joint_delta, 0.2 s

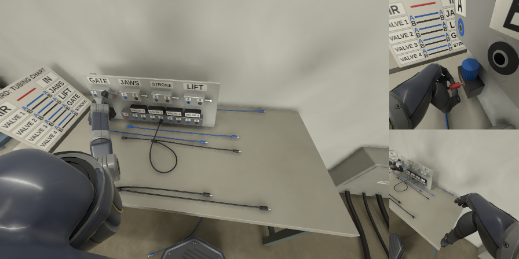R joints 84 85 -42 59 118 -111 -34, 377 -481 1271, 1 44 -90, 82 51 26, 96, tips 15 -12 123, 21 106 124, 4 106 125, -13 107 122, -28 104 102. L joints 59 49 -14 40 -14 -48 78, 459 765 897, 46 15 -88, 31 -95 0, 2, tips 18 -35 106, 19 -58 107, 6 -45 63, -10 -43 56, -22 -42 51. Torso joints 653. Base. Head 25 48. Camera 104 34 1513, 61 28 -74, 42 -91 0

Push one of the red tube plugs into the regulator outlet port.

R500500500499500500499500t500500500i500500500m500500500r500500500 L496509500488502507501498t503480488i504519487m500500500r500500500l500500500 B500500500
